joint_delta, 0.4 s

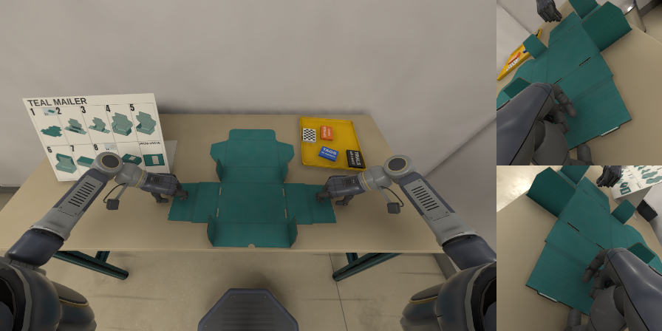R joints 72 54 -87 73 99 -79 -90, 435 -282 859, 2 12 -99, 10 99 12, 25, tips 17 19 106, 17 75 108, 6 43 74, -10 40 66, -22 39 59. L joints 69 53 -86 73 99 -78 -89, 443 257 859, 1 -12 -99, -7 99 -12, 25, tips 16 -19 106, 16 -74 108, 6 -44 74, -10 -40 66, -22 -39 60. Torso joints 638. Base. Head 0 52. Camera 108 0 1492, 62 0 -79, 0 -100 0

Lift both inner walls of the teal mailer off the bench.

R490484497488488513493500t500500500i500500500m500500500r500500500l500500500 L489485498485490511491501t501500500i500500500m500500501r500500501l500500501 B500500500
